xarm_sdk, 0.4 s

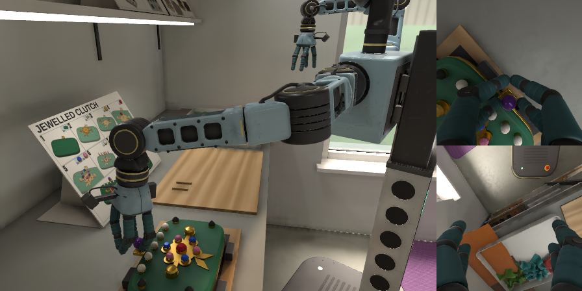R 365 -247 327, 0 0 -100, 0 100 0, 112, tips 19 -66 131, 19 66 131, -19 66 131, -19 -66 131. L 281 722 71, 2 14 -99, 98 -21 -1, 0, tips 19 8 131, 19 -7 131, -19 -19 131, -19 19 131. Base. Camera -167 1001 476, 58 -73 -36, -78 -62 0
right.set_servo_cartesian([365.2, -247.3, 327.0, 180.0, -0.1, -180.0])
right.set_gripper_position(850)
right.move_thumb(18.6, -65.8, 131.2)
right.move_index(18.6, 65.7, 131.2)
right.move_middle(-18.6, 65.7, 131.2)
right.move_ring(-18.6, -65.7, 131.2)
left.set_servo_cartesian([281.3, 722.2, 71.0, -179.6, -8.1, 77.6])
left.set_gripper_position(0)
left.move_thumb(18.5, 8.3, 130.9)
left.move_index(18.6, -6.6, 131.1)
left.move_middle(-18.6, -19.4, 131.1)
left.move_ring(-18.6, 18.9, 131.4)
base.move(0.0, 0.0, 0.0)

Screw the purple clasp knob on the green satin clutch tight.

right.set_servo_cartesian([365.0, -247.4, 327.0, 179.9, -0.1, -180.0])
left.set_servo_cartesian([290.9, 716.7, 71.5, -179.8, -8.0, 41.6])
left.move_thumb(18.5, -0.3, 127.3)
left.move_index(18.6, 6.6, 125.0)
left.move_middle(-18.6, -5.6, 126.5)
left.move_ring(-18.6, 4.0, 126.2)
base.move(-0.1, 0.1, 0.0)
